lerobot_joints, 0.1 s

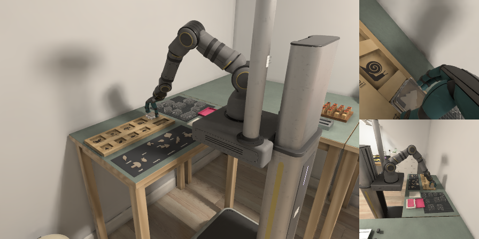R joints -26 49 -21 103 -32 -8 50, 565 60 32, 1 -3 -100, 100 -1 1, 52, tips 13 6 104, 17 70 105, 3 71 105. Torso joints 594. Base. Camera -387 836 584, 62 -65 -44, -73 -69 -2
{"j1.pos": -25.5, "j2.pos": 49.3, "j3.pos": -21.0, "j4.pos": 102.8, "j5.pos": -32.5, "j6.pos": -7.9, "j7.pos": 50.3, "grip.pos": 64, "thumb_x.pos": 12.6, "thumb_y.pos": 6.3, "thumb_z.pos": 104.4, "index_x.pos": 17.2, "index_y.pos": 70.3, "index_z.pos": 105.1, "middle_x.pos": 3.3, "middle_y.pos": 70.8, "middle_z.pos": 105.0, "t1.pos": 594.3, "forward.pos": 0.0, "left.pos": 0.0, "turn_left.pos": 0.0}

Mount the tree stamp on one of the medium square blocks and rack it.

{"j1.pos": -31.2, "j2.pos": 50.8, "j3.pos": -25.8, "j4.pos": 102.7, "j5.pos": -29.9, "j6.pos": -6.3, "j7.pos": 50.0, "grip.pos": 45, "thumb_x.pos": 12.7, "thumb_y.pos": 17.3, "thumb_z.pos": 104.5, "index_x.pos": 17.8, "index_y.pos": 62.8, "index_z.pos": 104.4, "middle_x.pos": 3.4, "middle_y.pos": 66.5, "middle_z.pos": 104.4, "t1.pos": 594.3, "forward.pos": 0.0, "left.pos": 0.0, "turn_left.pos": 0.0}
